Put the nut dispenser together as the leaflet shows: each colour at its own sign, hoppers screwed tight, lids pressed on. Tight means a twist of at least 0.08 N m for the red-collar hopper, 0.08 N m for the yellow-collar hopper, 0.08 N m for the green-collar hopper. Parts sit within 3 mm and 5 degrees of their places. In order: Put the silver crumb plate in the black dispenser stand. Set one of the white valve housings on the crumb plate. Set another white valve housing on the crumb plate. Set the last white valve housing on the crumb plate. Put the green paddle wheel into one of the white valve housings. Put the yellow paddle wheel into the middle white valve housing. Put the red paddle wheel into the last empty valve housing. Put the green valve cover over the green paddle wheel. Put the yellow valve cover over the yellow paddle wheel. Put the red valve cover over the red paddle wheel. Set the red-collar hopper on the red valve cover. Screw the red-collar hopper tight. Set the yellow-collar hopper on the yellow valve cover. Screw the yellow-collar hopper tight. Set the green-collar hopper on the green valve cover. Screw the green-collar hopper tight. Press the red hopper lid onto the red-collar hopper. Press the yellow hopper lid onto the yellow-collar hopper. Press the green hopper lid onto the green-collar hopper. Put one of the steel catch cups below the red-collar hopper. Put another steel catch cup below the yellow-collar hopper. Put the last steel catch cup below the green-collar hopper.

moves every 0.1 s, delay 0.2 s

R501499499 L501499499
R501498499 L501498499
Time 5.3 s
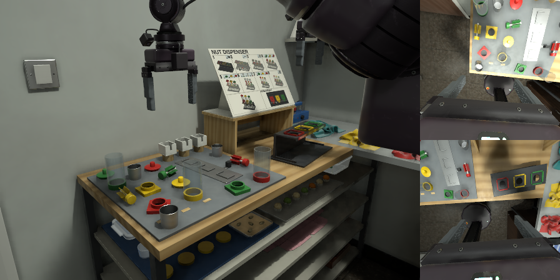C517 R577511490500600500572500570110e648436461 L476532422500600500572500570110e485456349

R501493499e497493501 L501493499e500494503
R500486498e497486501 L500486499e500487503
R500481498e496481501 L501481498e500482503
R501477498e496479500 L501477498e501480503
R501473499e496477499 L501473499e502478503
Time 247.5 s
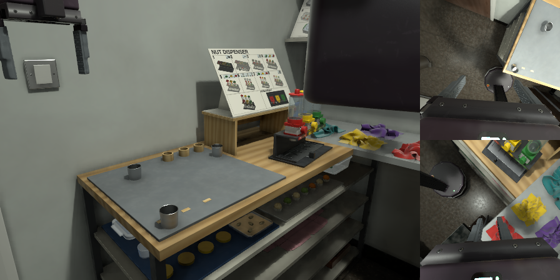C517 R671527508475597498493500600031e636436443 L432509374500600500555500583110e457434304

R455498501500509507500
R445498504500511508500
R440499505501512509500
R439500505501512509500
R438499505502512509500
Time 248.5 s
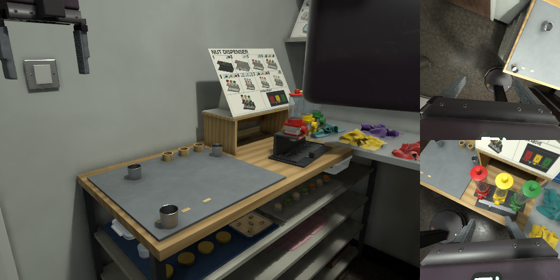C517 R614527512452586516531499595066e646435426 L432509374500600500555500583110e457434304

R436499505504512509500
R437499505505512508500
R438501504505512508500
R439504503505512508500
R440510504506511507500
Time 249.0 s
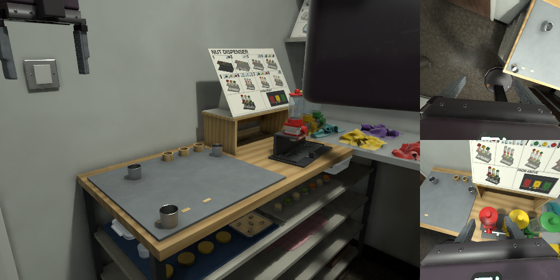C517 R580527515445576534552500585066e651446426 L432509374500600500555500583110e457433304

R441517505506511507500
R442522506506511507500
R443524506506512506500
R442524505507512505500
R442524504507511505500
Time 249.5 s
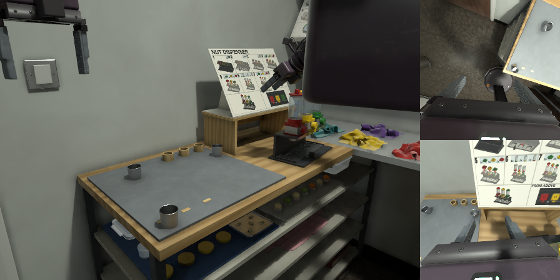C517 R546535518444564553569500572066e646457442 L432509374500600500555500583110e457433304

R443525504507511505500
R446526504507511505500
R452529502507510504500
R461533500506509502500
R475543499504506501500
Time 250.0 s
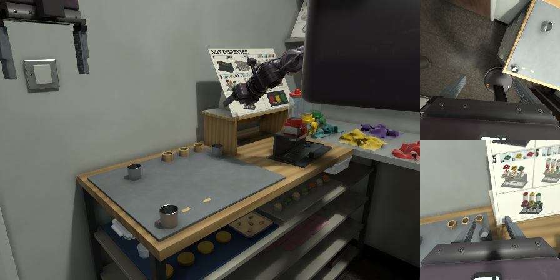C517 R515548521452551572583501555066e622474465 L432509374500600500555500583110e457433304

R487552499e460529507
R495551500502501500500e466524503
R498543500e472523500
R500532499
R500521499
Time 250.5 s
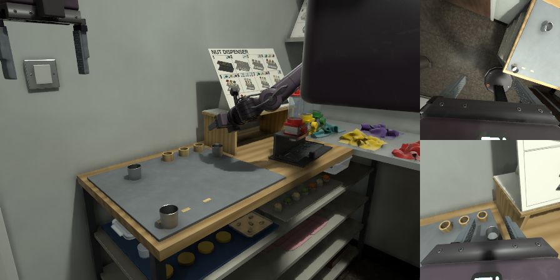C517 R504572521457545578588500548066e599490471 L432509374500600500555500583110e457433304

R500510499
hold
hold
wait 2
R498508505
R496516511
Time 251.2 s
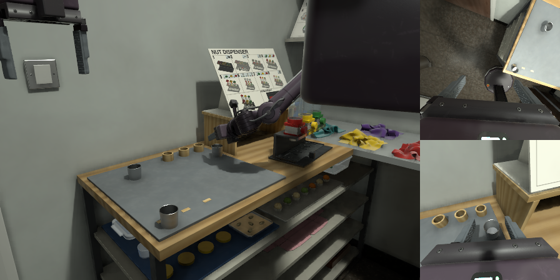C517 R503580521457545578587500549066e594495471 L432509374500600500555500583110e457434304

R496521508
R499522503
R501518499
R501511498
R501505498
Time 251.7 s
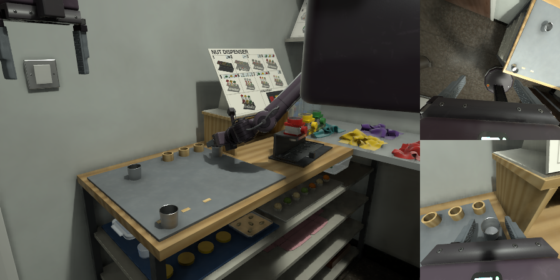C517 R502590525457546578587500549066e588501469 L432509374500600500555500583110e457434304

hold
hold
R500499499500500500474
hold
hold
R501498499
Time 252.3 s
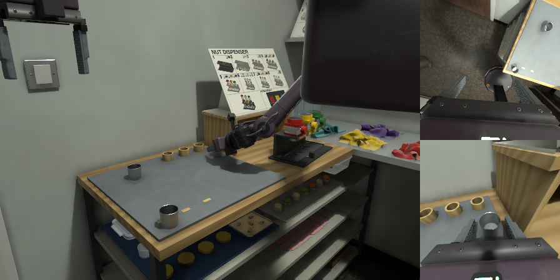C517 R502593525457546578587500549066e586503468 L432509374500600500555500583110e457434304

hold
hold
hold
hold
R502487495500500500494
R505476489e512484506
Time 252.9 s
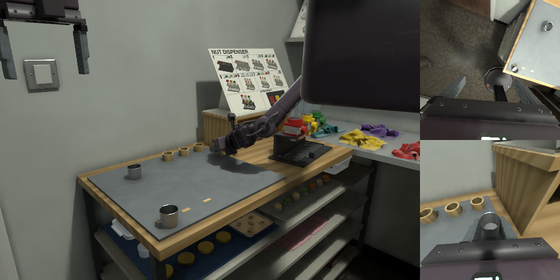C517 R502593525457546578587500549044e587503468 L432509374500600500555500583110e457434304

R515473477501498500500
R526476464501496500500
R536478458500495500500
R542478456500494501500 L501499498
R546478459501494501500
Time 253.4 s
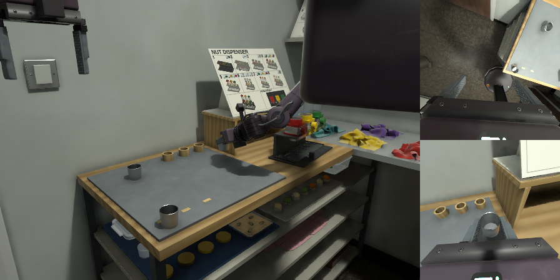C517 R510582514454546576585500552044e597495470 L432509374500600500555500583110e457433304

R548478464501494500500
R551478471501493500500
R554479478501493500500
R557479486501493500500
R559478493501493501500e536460476
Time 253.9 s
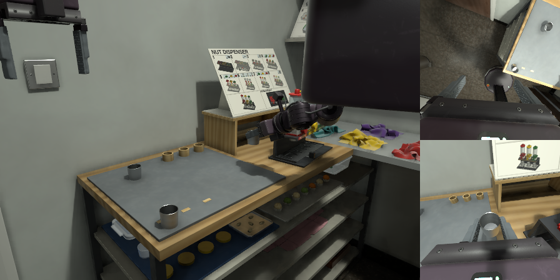C517 R537570495445546570579500562044e619482466 L432509374500600500555500583110e457433304

R561479500500493501500
R560479507500494500500
R559482514500494500500
R556486519500494500500
R549499520500495500500
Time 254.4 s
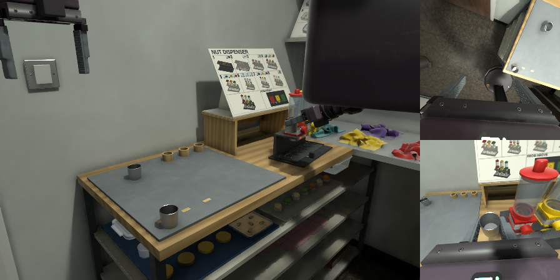C517 R569559496437545563571500571044e637459453 L432509374500600500555500583110e457434304

R540515519500496500500
R524535512
R510548506e471548536
R501550501e466554534
R499546497e473551520
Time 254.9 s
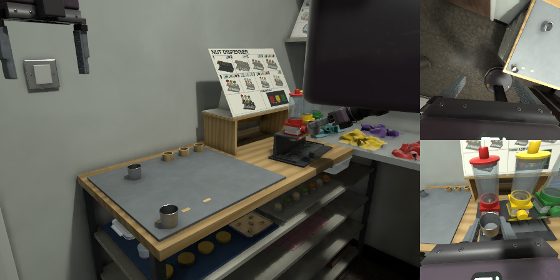C517 R590567506432545558565500576044e637460453 L432509374500600500555500583110e457434304

R499534496e483539508
R501523496e491527502
R503515496e495517500
R500508499e497511500
R500504499
